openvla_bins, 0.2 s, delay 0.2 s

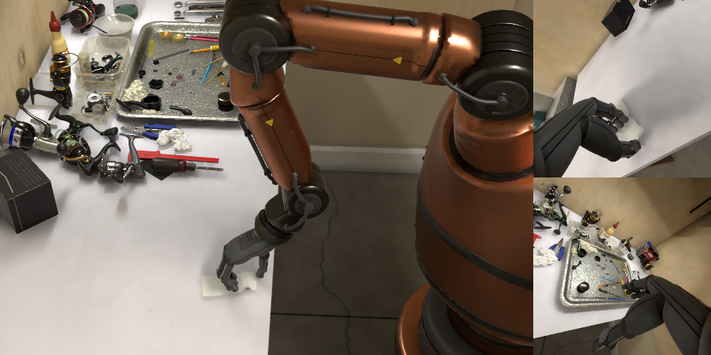R 15 -295 1580, 0 75 66, -67 -49 56, 81, tips 13 -10 103, 18 89 104, 3 90 105, -11 90 102. L -35 168 1367, 7 74 67, 98 -16 8, 32, tips 13 -17 104, 17 -61 105, 4 -62 105, -11 -62 102. Camera 1038, 0 -75 -66

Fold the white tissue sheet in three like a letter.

128 128 128 128 128 128 255 128 128 128 128 128 128 128 128 128 128 128 128 132 128 129 128 128 128 102 128 128 128 128 128 128 128 128 128 128 128 128
